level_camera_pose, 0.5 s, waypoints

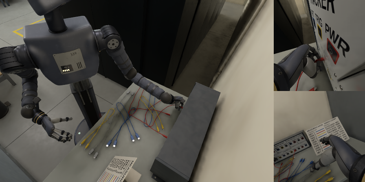R -330 737 352, 87 46 18, 30 -20 -93, 96, tips 15 -12 123, 21 106 124, 4 106 125, -13 107 122, -28 104 102. L 358 927 607, 42 87 -26, -54 0 -84, 0, tips 14 -36 105, 18 -58 110, 7 -45 62, -10 -43 56, -22 -42 51. Base. Camera 979, 2 77 64, 100 -3 0
R417684338587546518530480407096t500500500i500500500m500500500r500500500l500500500 L590732402542587474446500416000t500500500i500500500m500500500r500500500l500500500 B500500500

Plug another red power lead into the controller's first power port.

L589732403541587474446500416012t501507501i499490499m500502507r500501504l500502504 B500500501
